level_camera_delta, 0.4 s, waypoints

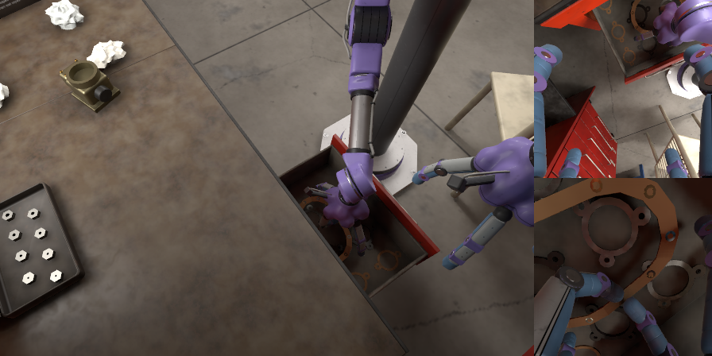R 210 1035 374, 1 100 0, 88 -1 48, 7, tips 0 -12 163, 121 0 174, 0 15 164, -121 0 174. L 361 574 220, 0 100 0, -79 0 61, 195, tips 0 110 179, 110 0 179, 0 -110 179, -110 0 179. Camera 1635, -1 89 45, 100 2 0

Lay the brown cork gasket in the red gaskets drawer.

R501520503500500500493t500503498i506500497m499496497r494500497 L500500500
